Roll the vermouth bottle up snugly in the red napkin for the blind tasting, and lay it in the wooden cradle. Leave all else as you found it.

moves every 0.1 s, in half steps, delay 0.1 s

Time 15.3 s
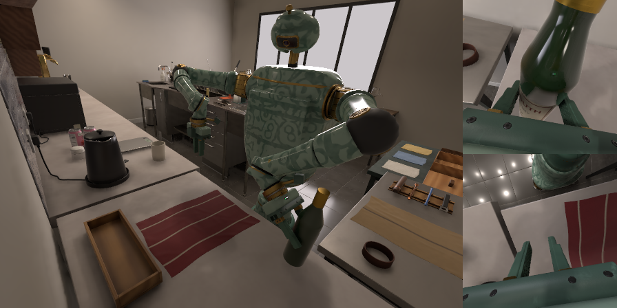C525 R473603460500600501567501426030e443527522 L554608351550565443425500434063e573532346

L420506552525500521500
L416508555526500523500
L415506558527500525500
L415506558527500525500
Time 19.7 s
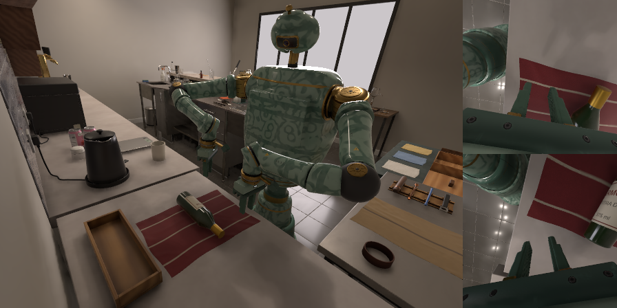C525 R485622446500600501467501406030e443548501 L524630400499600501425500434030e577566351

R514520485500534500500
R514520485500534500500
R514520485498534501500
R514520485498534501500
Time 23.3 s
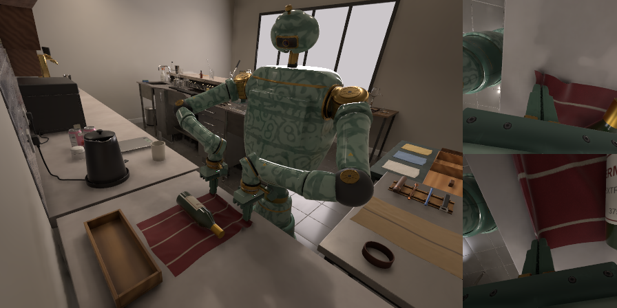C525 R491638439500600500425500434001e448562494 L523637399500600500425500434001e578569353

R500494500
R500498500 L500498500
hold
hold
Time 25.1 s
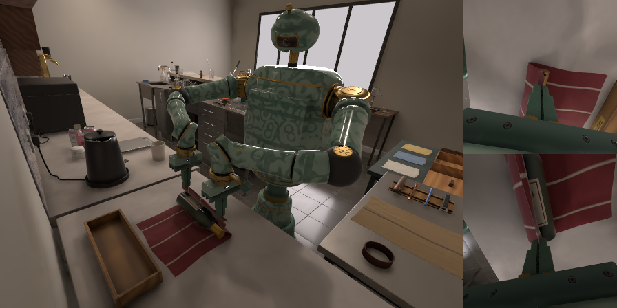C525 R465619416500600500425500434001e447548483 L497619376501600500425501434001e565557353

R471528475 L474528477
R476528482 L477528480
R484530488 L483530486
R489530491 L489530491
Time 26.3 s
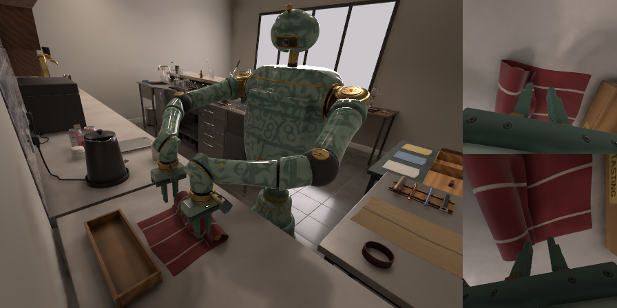C525 R454624406500600499425500434026e450549478 L487624367500600500425500434025e560559357

R519450507480502483500 L572468497502484499500
R521464508475502479510 L599490495503480497509
R522472510470502476500e484530572 L611502493505478496500
R522474510470502476509 L613504494505476496509
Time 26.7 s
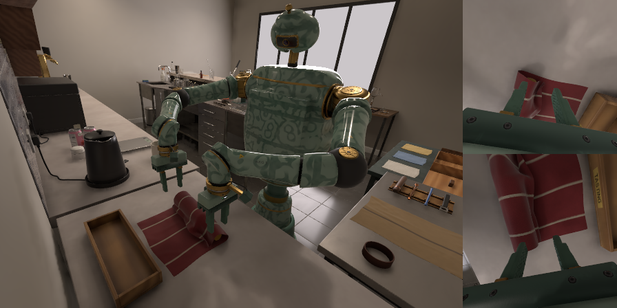C525 R458614407513598483424499435045e446551491 L504618366500600501433501426043e577556348

R522474510470502476500 L613504494505476496500
R523472507470502476509 L613502494503478497509
R524472509470502476500 L613502494503478497500
R522472510470502476509 L613502494505476496509
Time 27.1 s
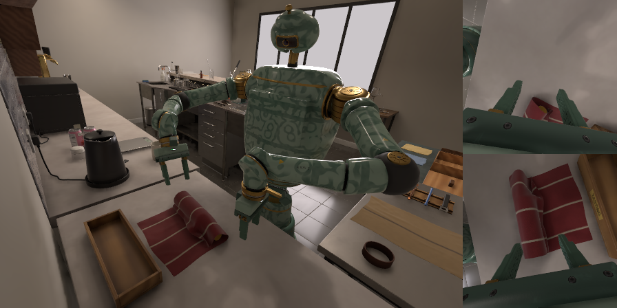C525 R463608409529587461422498437063e445557505 L528619364501600503447503415061e600554343

R522472510471502475500 L611502493505476496500
R522472510470502476510 L611502493505478496509
R520470511470502476500 L613502494505478496500
R520470511470502476509 L613502494503476497509
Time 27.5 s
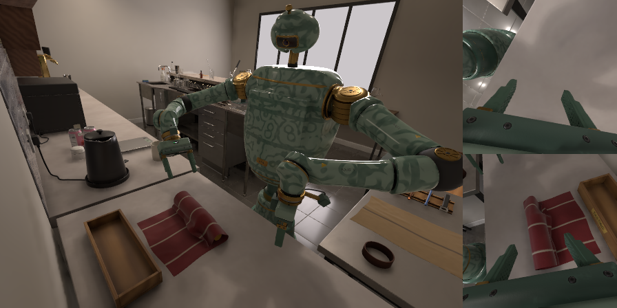C525 R468601411543570443421498439082e447563517 L551619362501600507462507408079e624548346

R520470511470502476500 L611502495503476497500
R521470512470502476509 L609502494503478497507
R521468512470502476500 L599502495503480497500
R521468512470502476509 L584500495503482497500
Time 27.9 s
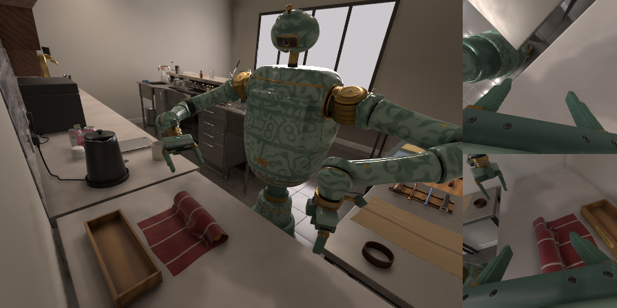C525 R472594414552547429420499441100e452569526 L575620361501600509479509403095e645539355

R521468512470502476500 L549500497
R516470512472502477500 L516500499
R508482506483500484500
R504494501
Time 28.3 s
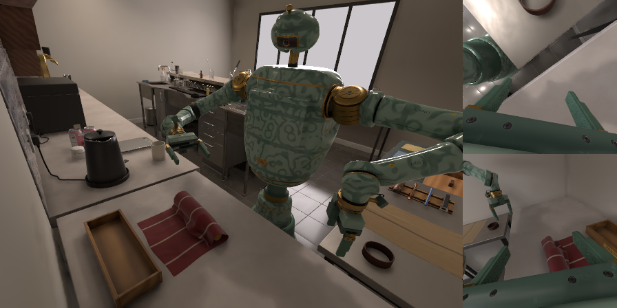C525 R475587417557522420418500442109e457575532 L584620360501599510485510402095e649535358

R504500499498500499500
hold
hold
B500500499
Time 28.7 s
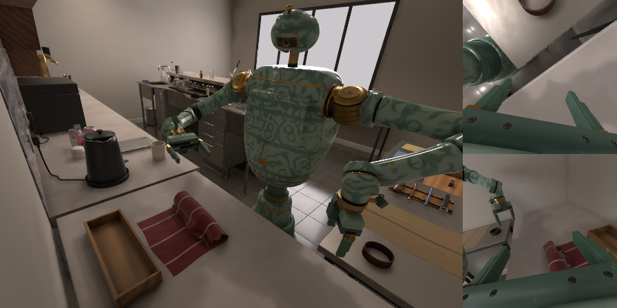C525 R476587416557521420418500442109e457575532 L584620360501599510485510402095e649535358

B501498494
B504495483
B506491471
B508487459
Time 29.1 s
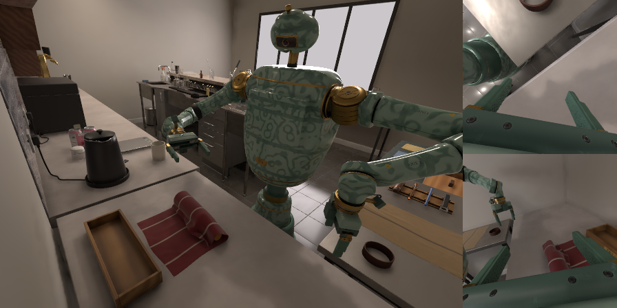C525 R472587420554521418416500445109e458575538 L579620360502599510481510402095e641535355

B510483449
B512481440
B513479433
B514476428
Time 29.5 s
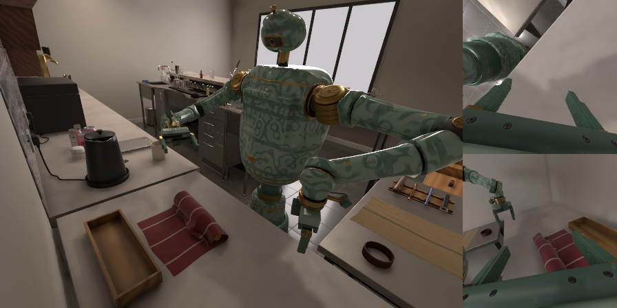C525 R457588439540521411409500459109e462575559 L552620363503599510466510407095e611535347

B515475425
B515475424
B514475424
B514476427
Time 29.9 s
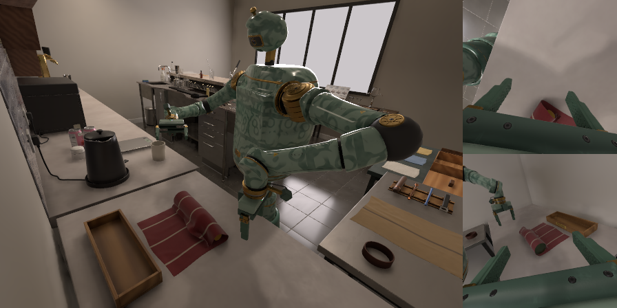C525 R440588470518521404402500481109e473575586 L515620374506599509446511417095e569535345

R502498501 B513479433
B511481440
B510483448
B509487458
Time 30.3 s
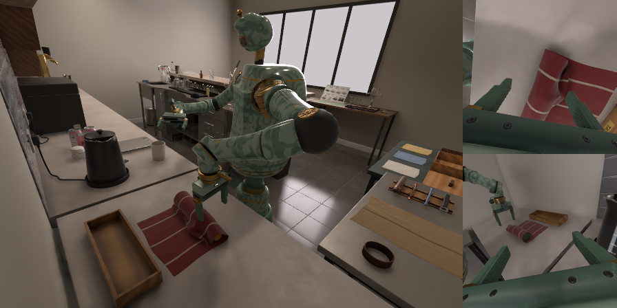C525 R433588498499521402400500501109e487575604 L488620389507599507430511429095e536535350

B506490470
B504494482
hold
hold
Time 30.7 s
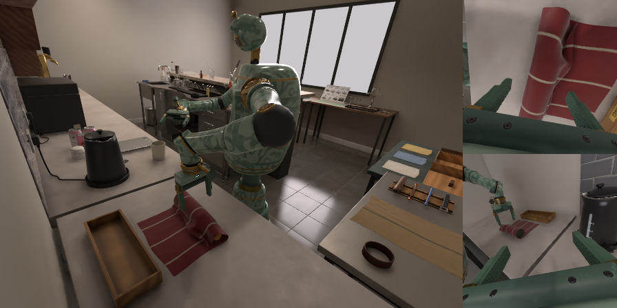C525 R431588511491521403400500509109e492575610 L477620397508599507425510435095e526535353

L498514492508498491500 B500500500
L495526491514498485500
L495536491516498483500
L500540492516498483495
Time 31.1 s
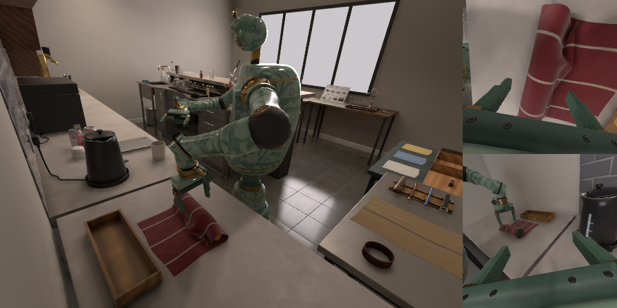C525 R431588510491521403400500509109e492575610 L476624396515598514427520435095e522538354

L504542499
L508542506503500497500
L508532506
L506522505
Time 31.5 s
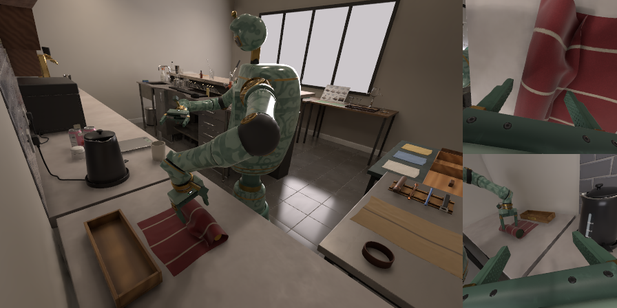C525 R431588510491521403400500509109e492575610 L477633396522596520429529436090e518542354

L503512503
hold
hold
L500498500500500500460
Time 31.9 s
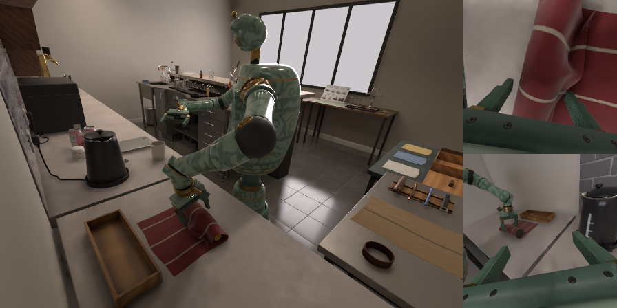C525 R431587510491521403400500509109e492575610 L478635396522596519429529436090e518543354

L500500500500500500460
L502500499500500500460
L502500499500500500490
L500500500500500500490
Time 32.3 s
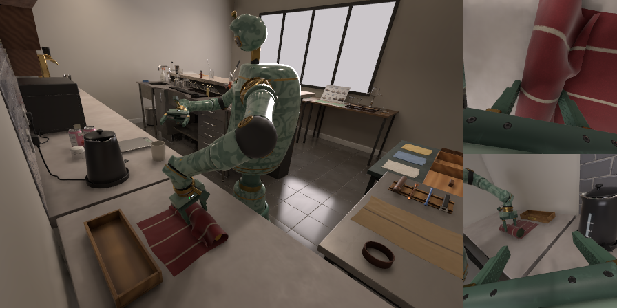C525 R431588510491521403400500509109e492575610 L478635396521596519429529436065e518543354

L502500499500500500490
L502502499501500498500
L499502498509500489500
L496500495519500480500
L494500495521500475500
